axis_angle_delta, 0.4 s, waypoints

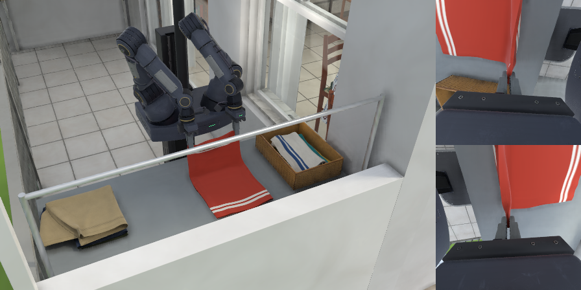R 332 -116 956, 16 0 -99, 99 1 16, 6. L 331 111 956, 16 0 -99, -99 -1 -16, 5. Base. Camera 1801 -671 2143, -72 34 -60, 43 90 0

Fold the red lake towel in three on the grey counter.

right position: 1.4 -0.1 -1.2; rotation: 0.03 1.00 0.00 10.8; gripper: 0.7
left position: 1.5 0.0 -1.2; rotation: -0.01 1.00 0.03 11.0; gripper: 0.4
base: 0.0 0.0 0.0
